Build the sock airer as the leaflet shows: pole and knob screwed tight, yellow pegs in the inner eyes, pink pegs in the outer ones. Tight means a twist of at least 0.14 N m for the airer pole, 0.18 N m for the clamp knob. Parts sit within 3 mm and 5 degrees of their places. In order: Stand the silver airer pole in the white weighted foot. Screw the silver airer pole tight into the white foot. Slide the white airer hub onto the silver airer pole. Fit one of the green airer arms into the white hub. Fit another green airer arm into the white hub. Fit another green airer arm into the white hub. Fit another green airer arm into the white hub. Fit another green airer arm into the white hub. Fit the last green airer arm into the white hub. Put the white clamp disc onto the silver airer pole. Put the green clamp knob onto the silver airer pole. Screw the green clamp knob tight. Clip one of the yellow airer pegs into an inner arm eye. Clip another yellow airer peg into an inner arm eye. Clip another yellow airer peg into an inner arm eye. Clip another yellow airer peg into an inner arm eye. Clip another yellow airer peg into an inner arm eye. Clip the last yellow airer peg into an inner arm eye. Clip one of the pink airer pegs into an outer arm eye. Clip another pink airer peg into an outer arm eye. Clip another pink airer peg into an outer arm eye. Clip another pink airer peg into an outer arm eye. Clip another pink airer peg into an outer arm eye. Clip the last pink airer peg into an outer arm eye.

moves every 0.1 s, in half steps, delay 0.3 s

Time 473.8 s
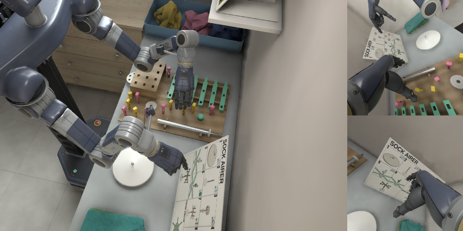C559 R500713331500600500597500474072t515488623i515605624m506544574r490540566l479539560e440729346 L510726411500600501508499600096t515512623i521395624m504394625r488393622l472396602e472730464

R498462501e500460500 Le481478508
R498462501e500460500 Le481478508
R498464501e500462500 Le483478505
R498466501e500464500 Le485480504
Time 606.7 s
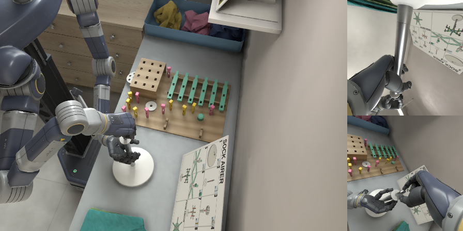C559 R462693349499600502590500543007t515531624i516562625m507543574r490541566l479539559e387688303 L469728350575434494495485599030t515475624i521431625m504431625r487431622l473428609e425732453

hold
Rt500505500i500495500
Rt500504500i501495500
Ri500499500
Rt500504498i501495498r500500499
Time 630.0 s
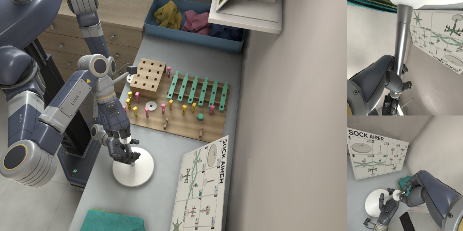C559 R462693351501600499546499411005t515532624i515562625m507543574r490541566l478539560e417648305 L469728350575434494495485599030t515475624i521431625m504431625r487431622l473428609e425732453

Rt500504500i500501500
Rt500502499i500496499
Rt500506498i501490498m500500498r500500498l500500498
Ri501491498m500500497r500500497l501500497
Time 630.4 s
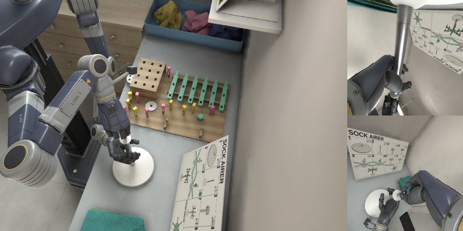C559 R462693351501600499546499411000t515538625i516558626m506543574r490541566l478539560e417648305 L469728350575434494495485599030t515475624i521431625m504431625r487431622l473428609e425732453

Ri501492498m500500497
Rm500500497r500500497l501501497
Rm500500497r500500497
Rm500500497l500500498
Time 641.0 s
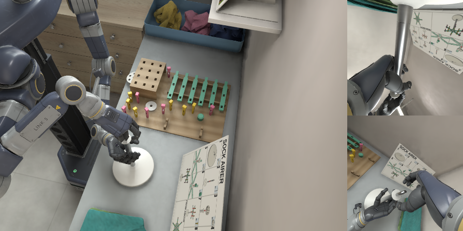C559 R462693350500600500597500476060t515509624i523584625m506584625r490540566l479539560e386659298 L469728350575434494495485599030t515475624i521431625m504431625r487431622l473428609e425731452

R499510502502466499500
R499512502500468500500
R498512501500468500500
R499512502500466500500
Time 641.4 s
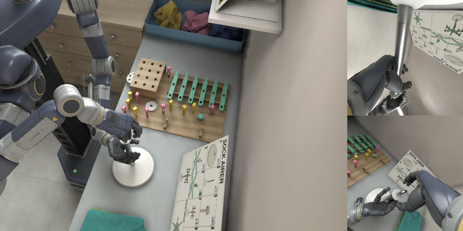C559 R462695350500600500600500501060t515509624i523584625m506584625r490540566l479539560e380666299 L469728350575434494495485599030t515475624i521431625m504431625r487431622l473428609e425731452

R499512502500466500500
R499514502499468498500
R500514500499468498500
R498512501500468500500e502514501
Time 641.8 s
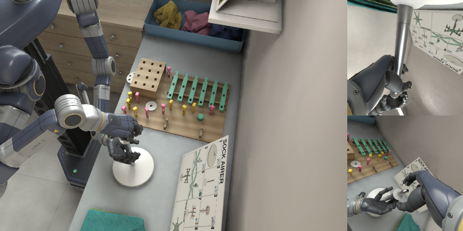C559 R461697350500600500597500526060t515509624i523584625m506584625r490540566l479539560e377672300 L469728350575434494495485599030t515475624i521431625m504431625r487431622l473428609e425731452

R499512502500468500500
R499510502500470500500
R499508502500474500500
R499508502498480501500
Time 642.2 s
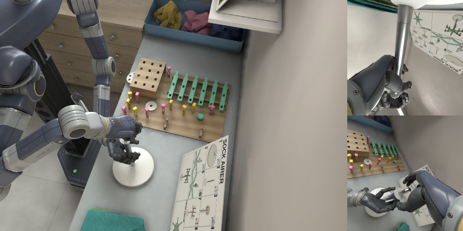C559 R461699350500600500587500549060t515509624i523584625m506584625r490540566l479539560e377677301 L469728350575434493495485599030t515475624i521431625m504431625r487431622l473428609e425732453

R499508502498488501500
R499506502500494500500
hold
hold
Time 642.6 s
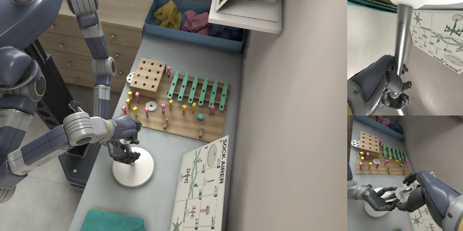C559 R461701350500600500577500563060t515509624i523584625m506584625r490540566l479539560e379680301 L469728350575434494495485599030t515475624i521431625m504431625r487431622l473428609e425733453

R501508502
R501518504
R501522504e493506504
R501520502
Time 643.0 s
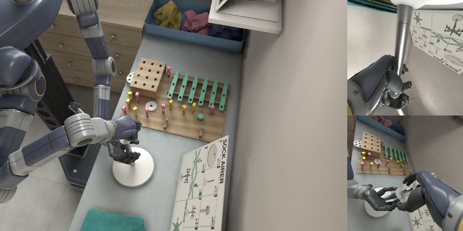C559 R461701350500600500576500565060t515509624i523584625m506584625r490540566l479539560e379680301 L469728350575434494495485599030t515475624i521431625m504431625r487431622l473428609e425733453

R499512502
hold
hold
Rt500505500i500496500m500496500
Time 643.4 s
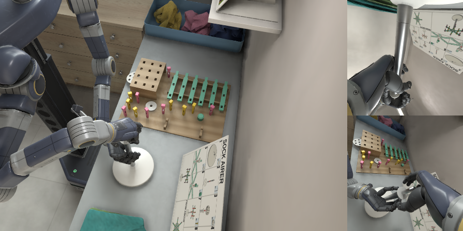C559 R462705350500600500576500565060t515509624i523584625m506584625r490540566l479539560e379682302 L469728350575434494495485599030t515475624i521431625m504431625r487431622l473428609e425731452

Ri500495500m500495500
Rt500505500i500495500m500495500
Rt500504500i500495500m500495500
Rt500504500i500495500m500495500
Rt500504500i500495500m500495500
Rt500504500i500495500m500495500
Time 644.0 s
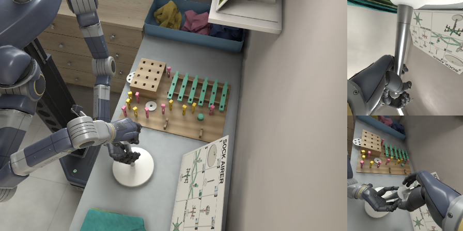C559 R462705350500600500576500565051t515514624i523579625m506580625r490540566l479539560e379682302 L469728350575434494495485599030t515475624i521431625m504431625r487431622l473428609e425731452

Rt500504500i500495500m500495500
Rt500504500i500495500m500495500
Rt500499500i500495500m500495500
Ri500499500m500498500
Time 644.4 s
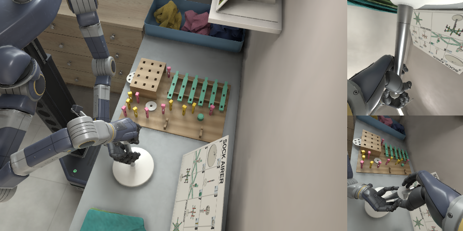C559 R462705350500600500576500565040t515518624i523573625m506574625r490540566l479539560e379682302 L469728350575434494495485599030t515475624i521431625m504431625r487431622l473428609e425731452

Rt501512498i500495499m500496499r500500499l500500499
R498504501t502525494i499490497m500491496r500500497l500500497
Rt503533490i498485496m500487495
Ri498485495r500500497l501500497
Rt502531490i498483495m499485494r500500497l501501498
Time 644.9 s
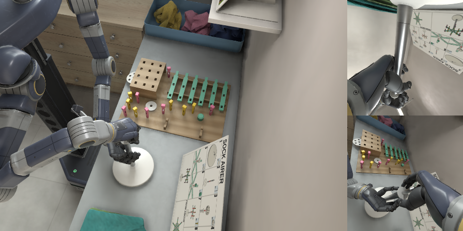C559 R462705350500600500576500565034t515520624i524569626m506569625r490540566l479539559e379682302 L469728350575434494495485599030t515475624i521431625m504431625r487431622l473428609e425731452

Rr500500497l501501498
Rr500500497l500500498
R501504502
Rm500486495r500501497l500500498
hold
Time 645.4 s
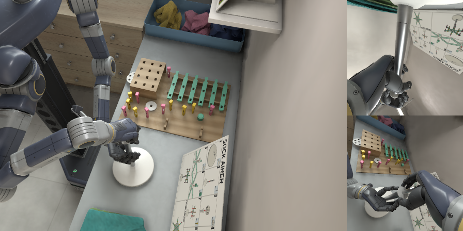C559 R462705350500600500576500565032t515522624i524569625m505568625r490540561l479540555e378682302 L469728350575434494495485599030t515475624i521431625m504431625r487431622l473428609e425731452

hold
R501504502500504500500r499501498l500501498
R499504502500510500500
R498502501500512500500
R500502500500512500500r500502499l500501500
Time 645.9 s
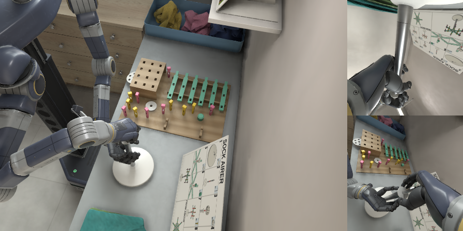C559 R462705350500600500576500565032t515522624i524568625m505568625r491541558l479540553e379682302 L469728350575434494495485599030t515475624i521431625m504431625r487431622l473428609e425731452

R501504502499512498500
R501504502499512498500
R500502500500512500500
R500502500500512500500t506531490
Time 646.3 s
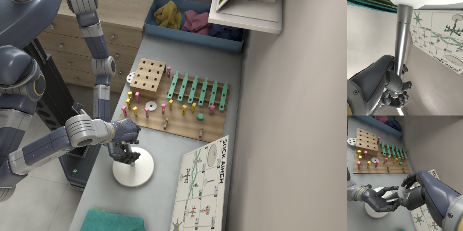C559 R462705350500600500581500558032t514522624i525568625m505569625r490542556l478541551e377682302 L469728350575434494495485599030t515475624i521431625m504431625r487431622l473428609e425731452

R501504502498512501500
R501504502500512500500
R501502502500508500500
R501502502500506500500t508531490
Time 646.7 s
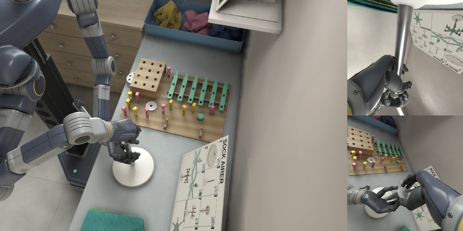C559 R462705350500600500586500551031t513522624i525568625m506569625r490543556l478542551e376682302 L469728350575434494495485599030t515475624i521431625m504431625r487431622l473428609e425731452

hold
R501502502500504500500
R501502502500506500500e497492497
hold
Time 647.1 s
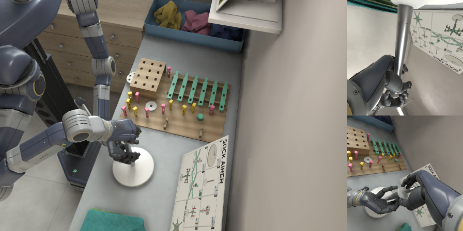C559 R462705350500600500589500546031t513522624i525568625m506569625r490543556l478542551e376682302 L469728350575434494495485599030t515475624i521431625m504431625r487431622l473428609e425731452

R499502502500504500500
R499504502500506500500
hold
R501502502500504500500t508532489i496484495
